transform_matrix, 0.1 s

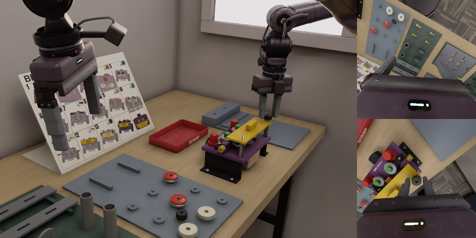R 440 -377 140, 0 0 -100, -63 -78 0, 34. L 523 285 304, -4 -14 -99, -36 93 -11, 110. Base. Camera 85 652 541, 51 -77 -38, -82 -57 3
right matrix: 0.780 -0.626 -0.003 0.440 -0.626 -0.780 0.003 -0.377 -0.005 0.000 -1.000 0.140; gripper: 0.034
left matrix: -0.931 -0.363 -0.041 0.523 -0.354 0.925 -0.138 0.285 0.087 -0.114 -0.990 0.304; gripper: 0.110
base: 0.000 0.000 0.000

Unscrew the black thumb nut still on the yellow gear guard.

right matrix: 0.403 -0.915 -0.003 0.440 -0.915 -0.403 0.005 -0.378 -0.005 0.001 -1.000 0.140
left matrix: -0.931 -0.362 -0.040 0.523 -0.354 0.925 -0.138 0.285 0.087 -0.114 -0.990 0.304
